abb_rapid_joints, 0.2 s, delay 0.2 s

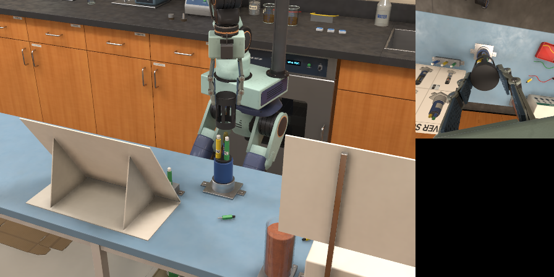R joints -3 33 48 73 -24 83 -168, 491 289 1112, 0 1 -100, -59 81 0, 56. Torso joints 336. Camera 1574 1042 1691, -70 -53 -48, -60 80 -1
MoveAbsJ [-2.6,33.2,47.8,73.1,-23.9,83.2,-168.3], vmax, fine, tool0;
g_MoveTo 56.0;
Set_torso [335.8];

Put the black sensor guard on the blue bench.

MoveAbsJ [-11.9,34.8,43.8,66.2,-23.1,87.4,-148.1], vmax, fine, tool0;
g_MoveTo 46.2;
